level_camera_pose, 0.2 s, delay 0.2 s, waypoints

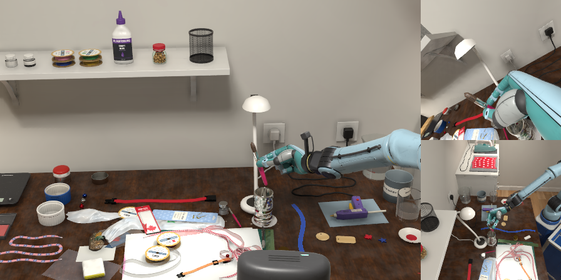R 153 904 1660, -92 35 16, 22 13 97, 1, tips 18 43 147, 19 69 149, 8 54 75, -12 51 67, -26 50 61. Camera 1130, -1 44 90, 100 1 0
R538726665408535516522513597001t500500500i500500500m500500500r500500500l500500500

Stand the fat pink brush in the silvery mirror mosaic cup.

R545729665401515505505501600000t501509498i501492497m500499501l501499500
